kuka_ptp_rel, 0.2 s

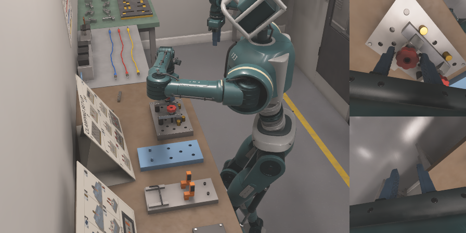R joints 115 91 -87 134 -70 110 -125, 267 -348 227, 0 0 -100, 15 99 0, 35. L joints 93 13 -95 96 93 -85 138, 418 -12 103, 0 0 -100, -83 55 0, 51. Torso joints 425. Base. Camera -68 1483 1108, 24 -78 -58, -96 -27 -3

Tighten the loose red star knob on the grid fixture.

L: PTP_REL {A1 0.23, A2 0.02, A3 -0.17, A4 0.11, A5 0.21, A6 0.08, A7 4.11}
L: GRIP(29.8)
